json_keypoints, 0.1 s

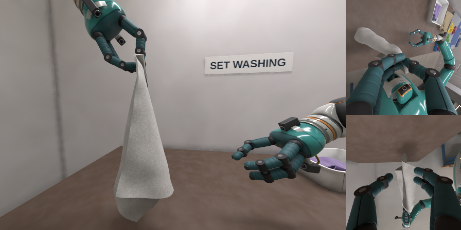R 472 -117 177, -9 88 -47, -99 -10 0, 44, tips 0 -31 146, 12 30 147, -12 30 147. L 447 126 397, 4 -61 -79, 5 -79 61, 0, tips 0 7 144, 12 -4 145, -12 -8 146. Base. Head 8 5. Camera 199 13 305, 99 14 -9, 14 -99 0
{"right": {"points": [482.3, -222.2, 232.8, 503.6, -113.4, 176.8, 439.6, -119.8, 176.9], "thumb": [0.0, -31.2, 145.8], "index": [11.5, 30.3, 147.1], "middle": [-11.5, 29.9, 147.1]}, "left": {"points": [442.4, 199.7, 491.5, 447.4, 118.5, 402.8, 446.3, 134.2, 390.5], "thumb": [0.0, 7.4, 143.8], "index": [11.5, -4.3, 144.7], "middle": [-11.5, -8.2, 145.9]}, "base": [0.0, 0.0, 0.000], "head": [0.141, 0.088]}

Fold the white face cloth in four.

{"right": {"points": [482.3, -222.2, 232.8, 503.7, -113.4, 176.8, 439.5, -119.8, 176.8], "thumb": [0.0, -30.8, 146.0], "index": [11.5, 30.2, 147.1], "middle": [-11.5, 29.6, 147.0]}, "left": {"points": [442.4, 199.8, 491.5, 447.4, 118.5, 402.9, 446.3, 134.3, 390.6], "thumb": [0.0, 3.4, 142.1], "index": [11.5, -4.7, 144.6], "middle": [-11.5, -3.6, 144.2]}, "base": [0.0, -0.2, 0.000], "head": [0.141, 0.090]}
